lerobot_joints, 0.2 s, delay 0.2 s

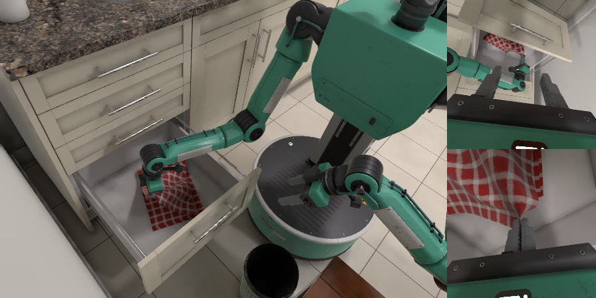R joints 21 2 16 73 -4 -88 6, 611 -373 358, 10 -3 -99, 38 93 1, 2. L joints 38 34 -50 134 56 -82 2, 430 31 677, 22 -57 -79, 95 30 5, 65. Torso joints 368. Camera 911 163 1353, -51 -40 -76, -71 70 11
{"right_j1.pos": 21.1, "right_j2.pos": 1.5, "right_j3.pos": 16.3, "right_j4.pos": 73.1, "right_j5.pos": -4.3, "right_j6.pos": -87.7, "right_j7.pos": 6.1, "right_grip.pos": 2, "left_j1.pos": 37.7, "left_j2.pos": 34.4, "left_j3.pos": -49.6, "left_j4.pos": 134.2, "left_j5.pos": 55.6, "left_j6.pos": -81.9, "left_j7.pos": 1.8, "left_grip.pos": 59, "t1.pos": 368.4}

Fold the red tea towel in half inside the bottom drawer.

{"right_j1.pos": 19.8, "right_j2.pos": 0.8, "right_j3.pos": 16.6, "right_j4.pos": 88.1, "right_j5.pos": -3.9, "right_j6.pos": -94.4, "right_j7.pos": 6.2, "right_grip.pos": 0, "left_j1.pos": 36.6, "left_j2.pos": 34.0, "left_j3.pos": -49.5, "left_j4.pos": 134.2, "left_j5.pos": 54.4, "left_j6.pos": -80.3, "left_j7.pos": 2.1, "left_grip.pos": 59, "t1.pos": 368.4}
